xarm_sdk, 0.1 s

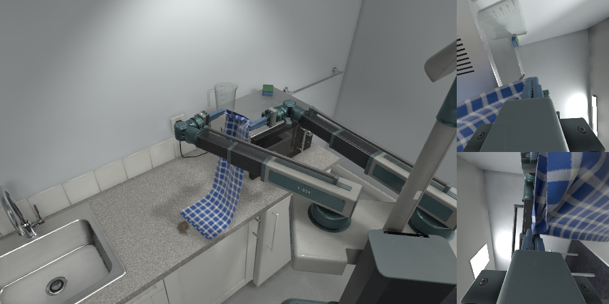R 426 476 1351, -71 71 -4, 2 -3 -100, 3. L 538 623 1350, 80 -60 -3, -6 -13 99, 1. Camera -704 448 2107, 78 9 -62, 12 -99 0
right.set_servo_cartesian([425.9, 476.3, 1350.8, -92.0, 0.0, 44.9])
right.set_gripper_position(29)
left.set_servo_cartesian([537.9, 622.9, 1350.3, 92.0, -8.0, 52.5])
left.set_gripper_position(9)

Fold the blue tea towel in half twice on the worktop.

right.set_servo_cartesian([425.4, 476.1, 1356.1, -91.9, 0.0, 44.9])
right.set_gripper_position(4)
left.set_servo_cartesian([537.4, 622.6, 1355.2, 92.2, -8.0, 52.5])
left.set_gripper_position(0)
